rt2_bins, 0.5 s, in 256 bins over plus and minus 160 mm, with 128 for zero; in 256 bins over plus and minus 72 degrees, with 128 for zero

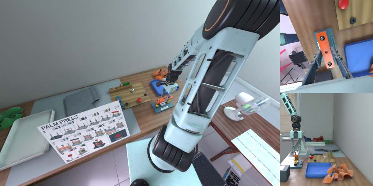R 387 -171 125, 0 0 -100, 98 19 0, 36. Base. Camera -6 119 736, 62 -13 -78, -21 -98 0

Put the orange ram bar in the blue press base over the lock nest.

0 128 128 118 128 128 128 255 128 128 128
